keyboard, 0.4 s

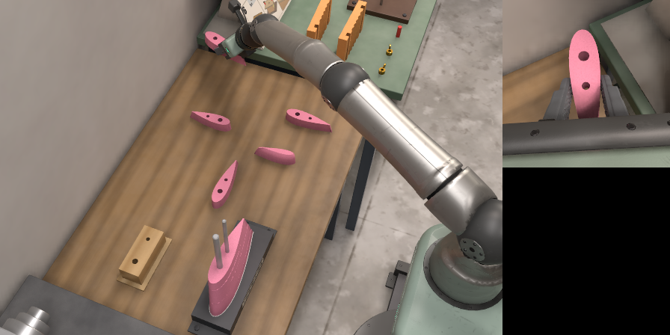R -92 1136 1230, -50 71 50, 70 -1 72, 34. Base. Camera 1985, -1 81 58, 100 2 0

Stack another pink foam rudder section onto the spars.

> d9 r44 s57 q5 x34
